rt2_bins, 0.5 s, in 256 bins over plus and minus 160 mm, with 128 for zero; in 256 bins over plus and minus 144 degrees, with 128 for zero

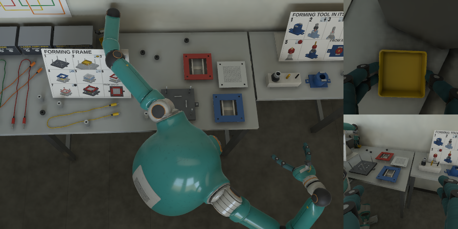R 397 -218 320, 23 87 -44, 97 -23 4, 126, tips 0 -75 146, 12 74 147, -12 74 147. L 32 829 22, -24 3 -97, 13 99 0, 75, tips 0 49 146, 12 -43 146, -12 -43 147. Base. Camera -270 -207 1784, 20 26 -94, 85 -53 4

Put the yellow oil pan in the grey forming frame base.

0 128 128 128 128 128 128 0 128 128 128 128 128 128 128 128 128 135 119 153 128 128 125 135 128 128 128 128 128 128 128 128 128 128 128 128
